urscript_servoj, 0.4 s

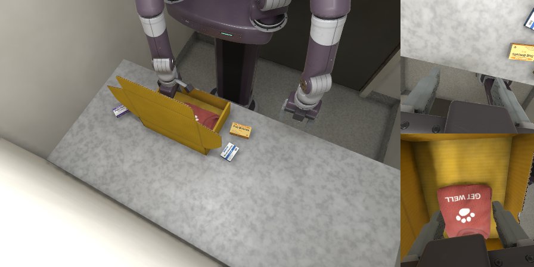R joints -23 51 3 117 -1 9 107, 385 -52 147, 0 0 -100, -99 -12 0, 75. L joints 39 33 11 116 0 19 -37, 328 409 223, 0 0 -100, 3 -100 0, 80. Torso joints 884. Base. Camera 808 362 1047, -33 -25 -91, -45 89 -8
servoj([-0.3986, 0.8897, 0.0513, 2.0392, -0.0188, 0.1580, 1.8675]) # right
rq_move(52) # right
servoj([0.6870, 0.5707, 0.1963, 2.0329, -0.0027, 0.3375, -0.6505]) # left
rq_move(38) # left
set_torso([0.884])
set_base([0.000, 0.000, 0.0000])

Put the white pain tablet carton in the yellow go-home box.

servoj([-0.3167, 0.8601, 0.0650, 2.0754, -0.0217, 0.1390, 1.7143]) # right
rq_move(44) # right
servoj([0.6414, 0.5657, 0.2079, 2.0457, 0.0304, 0.3140, -0.6599]) # left
rq_move(30) # left
